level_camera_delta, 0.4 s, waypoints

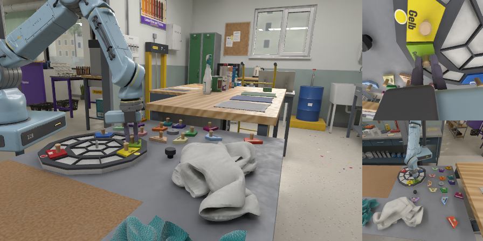R -140 221 691, 7 100 0, -100 7 -5, 14. Base. Camera 268, 1 23 97, 100 -3 0

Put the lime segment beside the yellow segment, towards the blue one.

R503504502499500509496 B500500500
